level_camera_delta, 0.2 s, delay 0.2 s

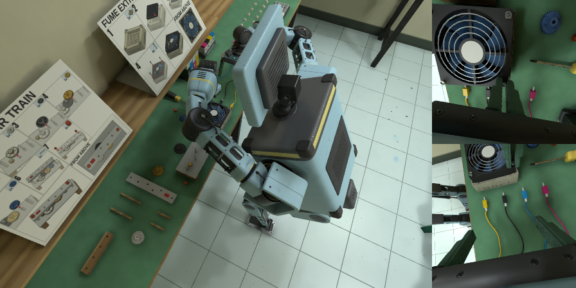R 74 988 918, -23 86 -45, -90 -1 44, 110. L -35 1015 804, 0 100 0, -81 0 58, 8. Base. Camera 1892, 0 88 48, 100 0 0

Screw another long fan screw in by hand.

R500500500 L500500500500582500498 B500500500
